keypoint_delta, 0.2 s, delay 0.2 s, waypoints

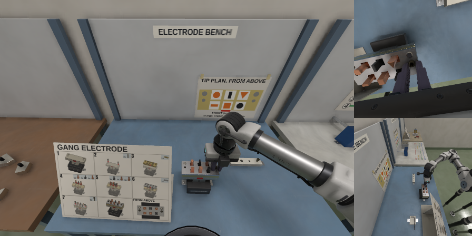R 156 483 289, 0 100 -1, 100 0 -3, 15. Base. Camera 629, 0 63 78, 100 0 0

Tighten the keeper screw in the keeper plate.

R498500521506500500497500500 B500500500
